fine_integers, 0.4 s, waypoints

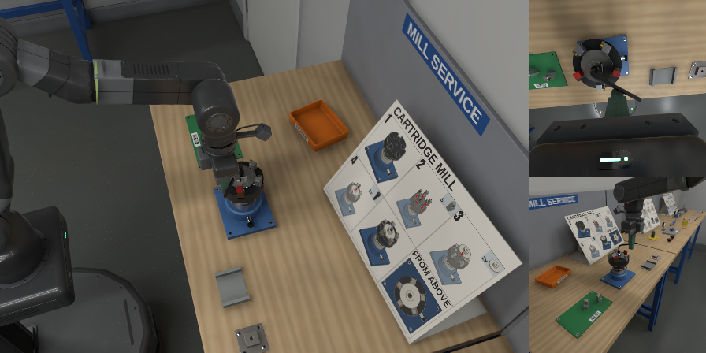R 573 -106 176, 0 0 -100, -5 -100 0, 0. Camera 462 -712 1025, 19 56 -80, 95 -32 0
57267,-10565,17570,31374,-798,-13,0

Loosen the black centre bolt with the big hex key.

65020,-10468,17463,31349,-789,-37,0
